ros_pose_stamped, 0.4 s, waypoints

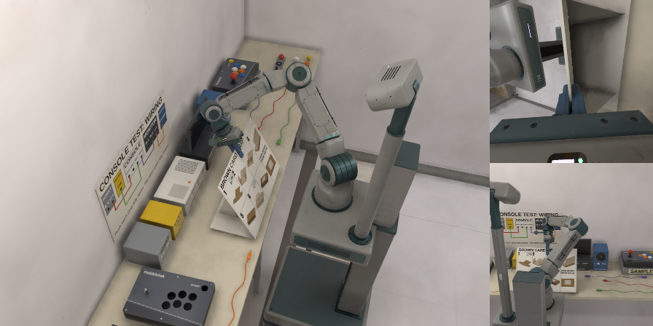R 451 16 248, -50 -2 -87, 87 5 -50, 3. Base. Camera 28 1195 1505, 22 -66 -72, -94 -33 1
pose: {position: {x: 0.4506, y: 0.0163, z: 0.2480}, orientation: {x: -0.664, y: -0.702, z: 0.186, w: 0.178}}
gripper: {position: 0.0028}
base: {forward: 0.0000, left: 0.0000, turn_left: 0.000}

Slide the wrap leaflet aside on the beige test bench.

pose: {position: {x: 0.4210, y: 0.0157, z: 0.2473}, orientation: {x: -0.664, y: -0.701, z: 0.188, w: 0.180}}
gripper: {position: 0.0000}
base: {forward: 0.0002, left: 0.0000, turn_left: 0.000}
